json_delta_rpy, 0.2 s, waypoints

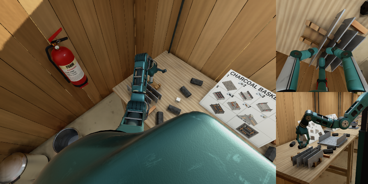R 402 -439 141, 0 0 -100, -1 100 0, 28, tips 0 -22 152, 19 11 153, -19 11 152. Base. Camera 79 -46 806, 38 -35 -86, -67 -74 0

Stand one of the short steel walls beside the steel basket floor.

{"arm": {"position": {"x": 0.4, "y": 0.2, "z": -4.7}, "index": {"index_x": -0.2, "index_y": -0.5, "index_z": 0.0}, "middle": {"middle_x": -0.2, "middle_y": -0.1, "middle_z": 0.0}}, "base": {"forward": 0.2, "left": 0.0, "turn_left": 0.0}}
